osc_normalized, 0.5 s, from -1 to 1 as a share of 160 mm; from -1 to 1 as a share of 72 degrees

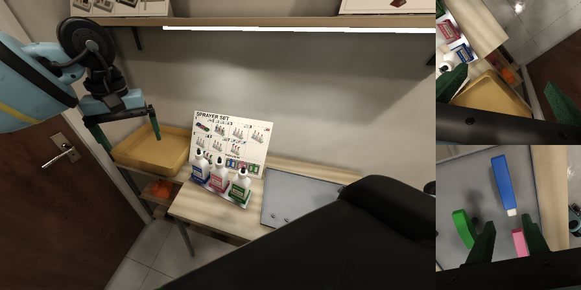R 72 -627 119, 0 0 -100, -75 66 0, 38. L 467 61 404, 0 0 -100, 0 100 0, 110. Base. Camera 109 -32 640, 71 -29 -65, -37 -93 0

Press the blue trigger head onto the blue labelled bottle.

[-0.155, -0.154, -0.066, 0.003, 0.000, 0.013, 0.30, 0.000, 0.000, 0.000, 0.000, 0.000, 0.000, -1.00, 0.000, 0.000, 0.000]
